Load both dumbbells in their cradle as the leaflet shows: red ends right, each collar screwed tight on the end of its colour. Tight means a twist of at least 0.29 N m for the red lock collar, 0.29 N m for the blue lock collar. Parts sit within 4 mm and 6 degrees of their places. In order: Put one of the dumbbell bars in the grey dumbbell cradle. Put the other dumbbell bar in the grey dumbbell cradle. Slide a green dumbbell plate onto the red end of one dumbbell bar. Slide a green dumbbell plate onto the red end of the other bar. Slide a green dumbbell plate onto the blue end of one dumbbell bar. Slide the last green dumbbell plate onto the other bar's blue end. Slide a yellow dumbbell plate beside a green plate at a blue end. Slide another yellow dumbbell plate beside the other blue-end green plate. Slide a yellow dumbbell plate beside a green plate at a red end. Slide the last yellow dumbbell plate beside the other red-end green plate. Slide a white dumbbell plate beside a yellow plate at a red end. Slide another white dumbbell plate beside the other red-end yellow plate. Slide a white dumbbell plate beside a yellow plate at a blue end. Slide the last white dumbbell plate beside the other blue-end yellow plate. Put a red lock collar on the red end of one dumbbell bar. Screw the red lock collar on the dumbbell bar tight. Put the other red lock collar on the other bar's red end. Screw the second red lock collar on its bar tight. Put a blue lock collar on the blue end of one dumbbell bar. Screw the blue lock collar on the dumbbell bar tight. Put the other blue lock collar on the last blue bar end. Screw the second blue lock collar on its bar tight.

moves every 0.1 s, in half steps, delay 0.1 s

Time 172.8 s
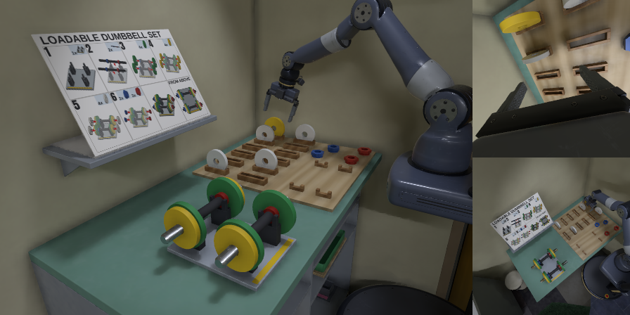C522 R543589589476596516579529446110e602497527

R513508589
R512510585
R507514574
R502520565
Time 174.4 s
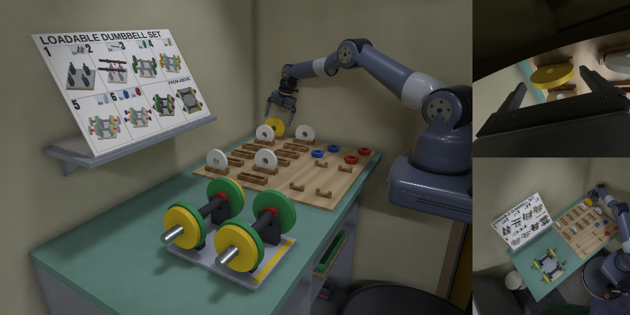C522 R547605624476596516579529446110e600527548

hold
R493504505
R493508505
R491514507500500502500
R491518509
R490522511
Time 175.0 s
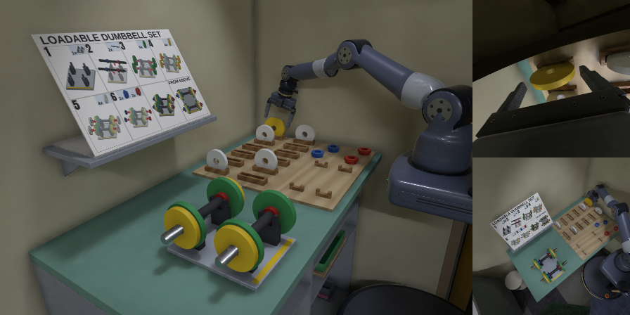C522 R546606624475595516579530446110e600528548

R490524511
R488526510
R486524512
R486526510
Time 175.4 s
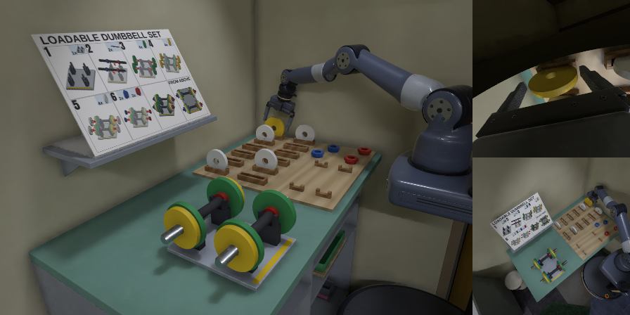C522 R545611625475595516579530446110e599532549

R488524510
R489522508
R488518510
R491514509
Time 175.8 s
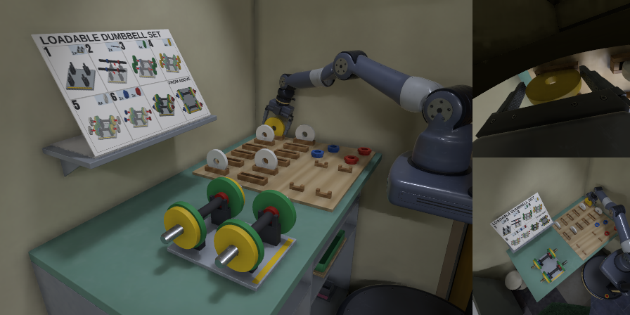C522 R544615626475595516579530446110e598537550

R491510509
hold
R493506507
hold
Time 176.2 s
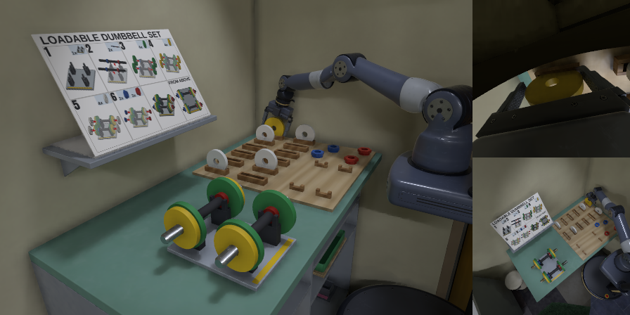C522 R544616626475595516579530446110e598539551

R493504505500500500460
R493502505500500500460
R493502507500500500460
R493502507500500500490
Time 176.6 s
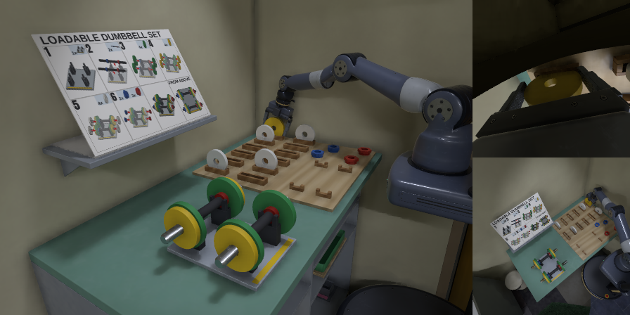C522 R544617626475595516579530446104e598539551

R493502507500500500490
R493502507500500500490
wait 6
R493502505
hold
hold
R493500505
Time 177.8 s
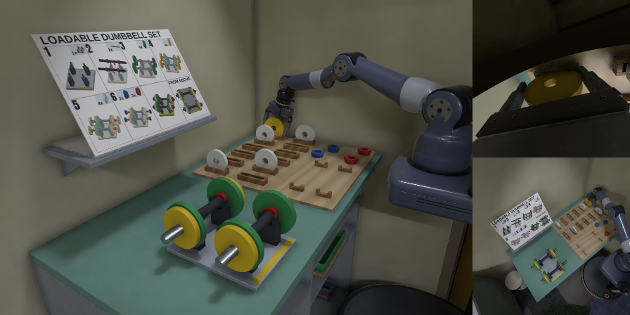C522 R544617626475595516579530446104e598539551

R493496505
R493492505
R493486507
R493482507
R493482507
R493482505
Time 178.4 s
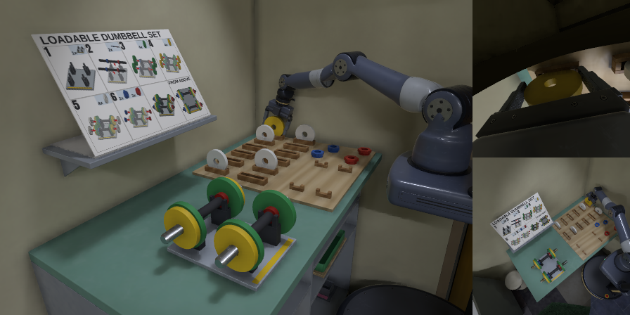C522 R544615626475596516579530446104e598538550

hold
hold
hold
hold
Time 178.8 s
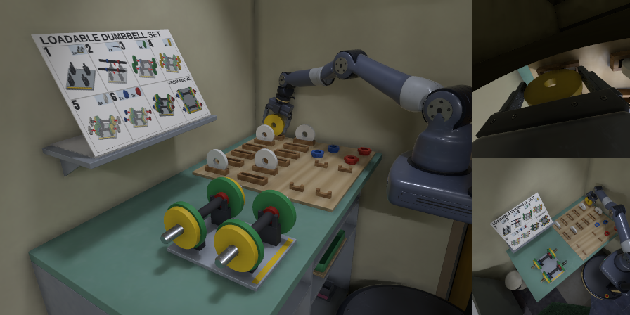C522 R544613626475595516579530446104e598536550

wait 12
R495494505
R495492505
R495490505
R495488505
R495482503
